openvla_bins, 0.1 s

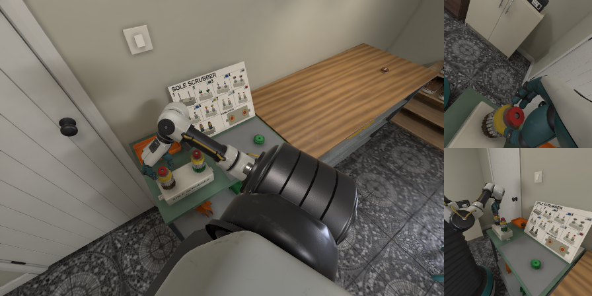R -214 81 664, 0 61 79, -81 47 -36, 40, tips 15 19 124, 24 75 125, 6 74 126, -10 40 66, -21 39 59. Base. Head -57 52. Camera 750, 0 -61 -79

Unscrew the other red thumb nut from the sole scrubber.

134 137 119 128 136 135 70 128 134 126 128 125 127 128 125 126 128 128 126 128 128 126 128 128 128 128 128
